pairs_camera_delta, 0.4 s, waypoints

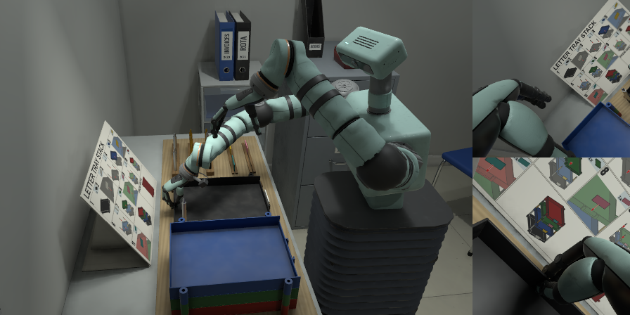R -206 155 1335, -3 85 53, -99 5 -12, 0, tips 14 34 104, 19 44 106, 4 45 105. L 2 -60 931, -3 85 53, 100 -1 7, 81, tips 13 10 103, 18 -89 104, 3 -90 105. Base. Camera 888, 3 -85 -53

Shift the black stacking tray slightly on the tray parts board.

R: position x=+0 y=+1 z=+0 rotation rx=+0.0 ry=-0.1 rz=-0.1 thumb thumb_x=+1 thumb_y=+17 thumb_z=-7 index index_x=-3 index_y=-15 index_z=-7 middle middle_x=+0 middle_y=-6 middle_z=-3 | L: position x=+0 y=+0 z=+0 | base forward=+0 left=+0 turn_left=+0.0
